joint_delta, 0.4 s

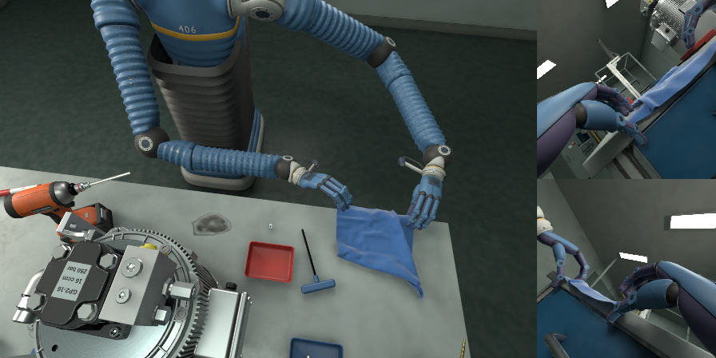R joints 59 -13 -91 78 -74 -44 115, 577 575 3, 59 76 -27, 17 21 96, 47, tips 15 10 144, 23 72 142, 6 72 142, -10 73 137. L joints 160 124 -146 91 148 -36 -88, 596 784 -7, 73 -24 -64, -60 20 -77, 51, tips 15 -9 144, 23 -74 142, 6 -75 142, -11 -75 137. Torso joints 203. Camera 955 380 837, -46 -5 -88, -13 99 1

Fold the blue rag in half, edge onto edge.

R504501510518522504472500t500499500i500500500m500500500r500500500 L525519498495458487523500t500500500i500499500m500500500
